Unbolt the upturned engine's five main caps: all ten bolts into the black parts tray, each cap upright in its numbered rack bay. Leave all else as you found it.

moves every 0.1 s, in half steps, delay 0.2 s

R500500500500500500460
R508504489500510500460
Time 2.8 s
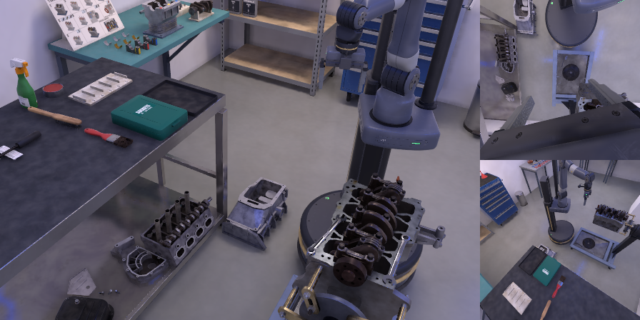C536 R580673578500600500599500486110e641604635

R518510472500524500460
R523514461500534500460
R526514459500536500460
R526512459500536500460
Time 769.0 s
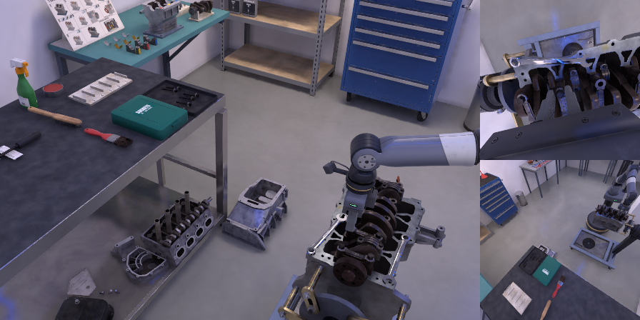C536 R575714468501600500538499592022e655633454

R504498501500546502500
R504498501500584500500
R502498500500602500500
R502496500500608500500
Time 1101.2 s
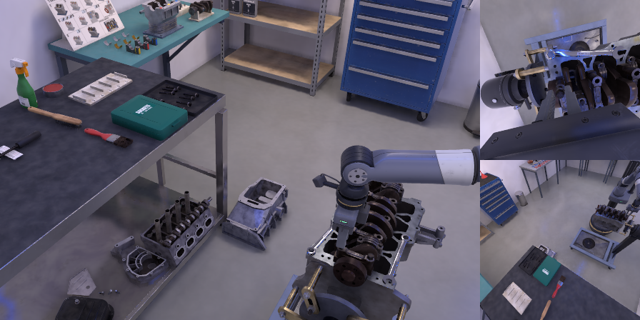C536 R565711451500600500540500591022e647633436

R504498501500602500500
R504498501500604500500
R504498501500604500500
R502498500500606500500
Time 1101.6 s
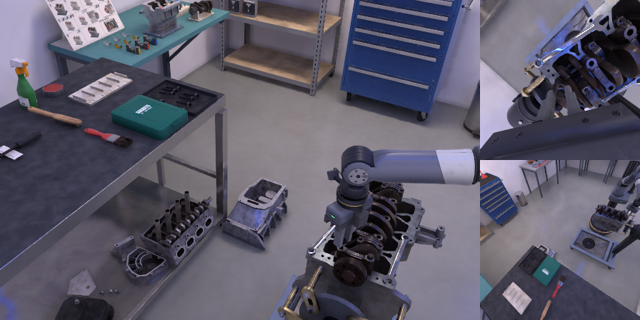C536 R565711451500600500593500536022e647633436

R502498500500604500500
R502498500500604500500
R504498501500606500500
R504498501500606500500
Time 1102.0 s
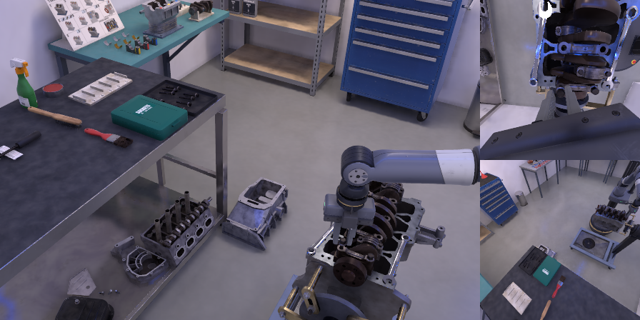C536 R565711450500600500595500469022e647633436

R504496501500606500500
R502496500500606500500
R502498500500604502500
R502498500500604502500
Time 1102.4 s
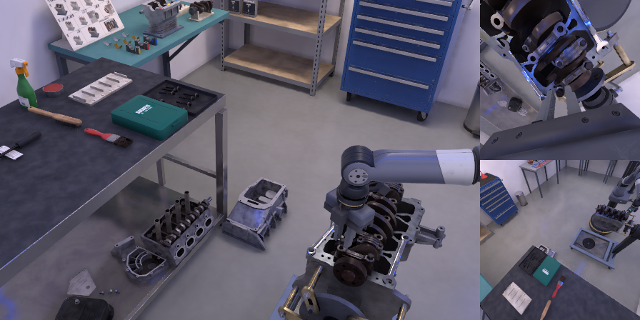C536 R565710450500600500544500410022e647633436

R504498501500606500500
R504498501500598500500
R502498500500562500500
hold
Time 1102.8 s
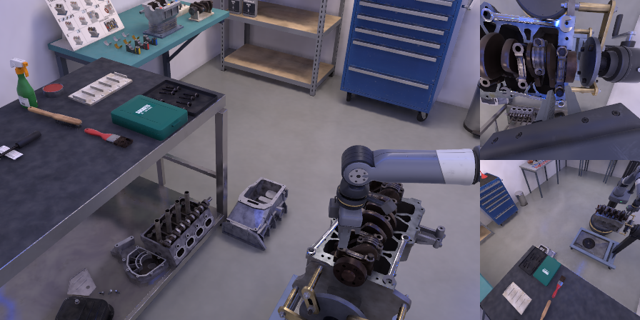C536 R565710450500600500465500406022e647633436

hold
R504498501500500500478
hold
hold
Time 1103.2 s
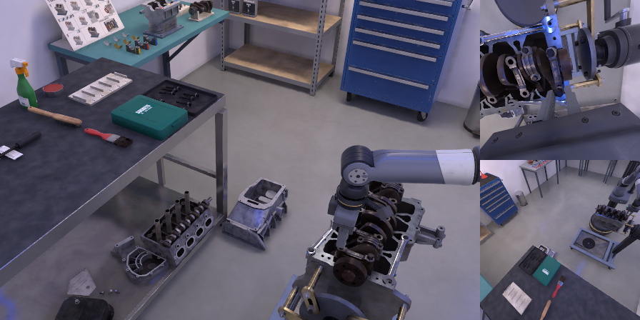C536 R565710450500600500461500408018e647633436

R502498500
hold
hold
R502498500500456502500
R502498500500412502500
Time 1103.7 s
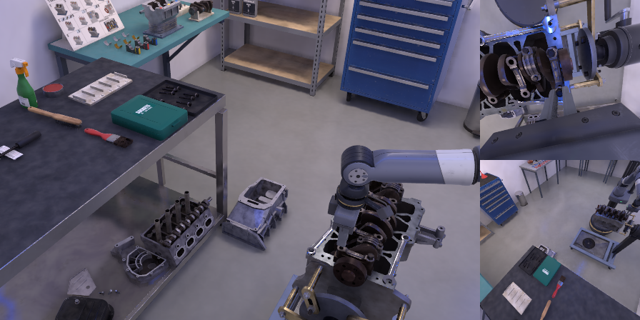C536 R565710450500600500464500407013e647633436

R502496500500396500500
R502496500500396500500
R502494500500394500500
R502494502500396500500
